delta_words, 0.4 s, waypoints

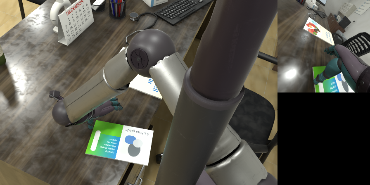R -67 854 620, 13 98 16, 63 -21 75, 96, tips 15 -12 123, 21 106 124, 4 106 125, -13 107 122, -28 104 102. Camera 896, 6 76 65, 100 -8 0

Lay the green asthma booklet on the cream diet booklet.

R right 35 up 24 near 17 tipnear 6 ccw 2 tipleft 13 close 29t500521501i500480501m500479500r500480500l501487506
